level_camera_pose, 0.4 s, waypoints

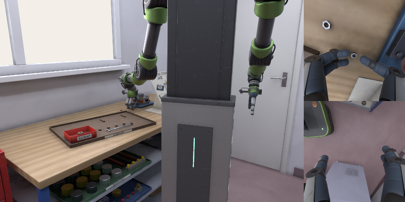R 628 392 1397, 0 100 0, 35 0 94, 126, tips 0 -75 146, 12 74 147, -12 74 147. L -138 427 1578, 0 100 -1, 50 1 87, 22, tips 0 20 129, 12 -19 131, -12 -19 130. Base. Camera 436, 0 23 97, 100 1 0
R657598599500600500535500594126t500500500i500500500m500500500 L465607645500600499550501587022t500500500i500500500m500500500 B500500500

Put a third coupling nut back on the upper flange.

L465608645500600500549500587020t500498500i500502499m500502500
